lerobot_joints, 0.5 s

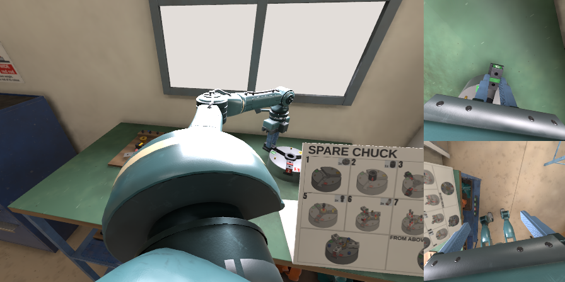R joints 107 18 -73 76 -78 115 -117, 475 -73 332, 0 0 -100, 0 -100 0, 110. L joints 68 79 -69 63 87 -88 99, 406 634 72, -1 0 -100, 90 43 -1, 22. Torso joints 362. Base. Head 80 34. Camera 45 88 489, 15 82 -56, 98 -18 0
{"right_j1.pos": 107.2, "right_j2.pos": 18.0, "right_j3.pos": -73.3, "right_j4.pos": 76.3, "right_j5.pos": -78.1, "right_j6.pos": 114.7, "right_j7.pos": -116.7, "right_grip.pos": 100, "left_j1.pos": 68.2, "left_j2.pos": 78.8, "left_j3.pos": -69.2, "left_j4.pos": 62.9, "left_j5.pos": 86.7, "left_j6.pos": -87.9, "left_j7.pos": 99.1, "left_grip.pos": 20, "t1.pos": 361.5, "forward.pos": 0.0, "left.pos": 0.0, "turn_left.pos": 0.0, "pan.pos": 79.7, "tilt.pos": 33.8}

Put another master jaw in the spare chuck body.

{"right_j1.pos": 107.2, "right_j2.pos": 18.2, "right_j3.pos": -73.3, "right_j4.pos": 76.4, "right_j5.pos": -78.1, "right_j6.pos": 114.7, "right_j7.pos": -116.7, "right_grip.pos": 100, "left_j1.pos": 68.0, "left_j2.pos": 78.0, "left_j3.pos": -68.6, "left_j4.pos": 67.8, "left_j5.pos": 86.2, "left_j6.pos": -88.0, "left_j7.pos": 104.7, "left_grip.pos": 12, "t1.pos": 361.7, "forward.pos": -0.1, "left.pos": 0.0, "turn_left.pos": 0.0, "pan.pos": 79.6, "tilt.pos": 33.8}
